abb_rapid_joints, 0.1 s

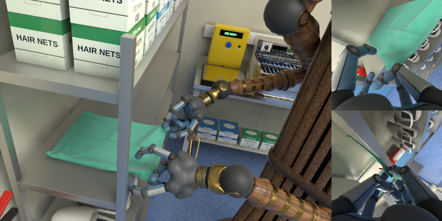R joints 3 -61 30 137 76 -24 -146, 324 -430 972, 91 -5 -41, 5 100 0, 0, tips 0 34 122, 12 -1 179, 0 54 179, -5 0 173. L joints -75 -3 33 113 27 -48 64, 517 -264 979, 42 -81 -41, -89 -45 0, 18, tips 0 -34 122, 52 0 179, 0 -72 179, -15 0 179. Torso joints 460. Camera 857 203 1571, -54 -65 -54, -81 57 12
T_ROB_R: MoveAbsJ [3.2,-61.4,29.7,137.4,76.4,-23.9,-146.4], vmax, fine, tool0;
T_ROB_R: g_MoveTo 0.5;
T_ROB_R: Set_thumb [0.0,34.3,121.7];
T_ROB_R: Set_index [12.4,-0.7,178.7];
T_ROB_R: Set_middle [0.0,54.4,179.0];
T_ROB_R: Set_ring [-4.9,0.2,173.5];
T_ROB_L: MoveAbsJ [-74.8,-3.4,32.7,113.2,26.9,-48.4,64.4], vmax, fine, tool0;
T_ROB_L: g_MoveTo 18.2;
T_ROB_L: Set_thumb [0.0,-34.4,122.1];
T_ROB_L: Set_index [52.1,0.0,178.9];
T_ROB_L: Set_middle [0.0,-72.2,179.3];
T_ROB_L: Set_ring [-15.4,-0.1,178.9];
Set_torso [460.0];

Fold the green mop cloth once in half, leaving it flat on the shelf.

T_ROB_R: g_MoveTo 1.0;
T_ROB_R: Set_index [-3.1,-0.4,169.2];
T_ROB_R: Set_middle [0.0,54.7,179.1];
T_ROB_R: Set_ring [0.6,-0.4,170.8];
T_ROB_L: MoveAbsJ [-74.9,-4.5,32.3,114.3,26.6,-48.3,65.3], vmax, fine, tool0;
T_ROB_L: Set_thumb [0.0,-34.8,122.5];
T_ROB_L: Set_index [52.2,0.0,178.8];
T_ROB_L: Set_middle [0.0,-72.2,179.2];
T_ROB_L: Set_ring [-15.2,-0.1,178.9];
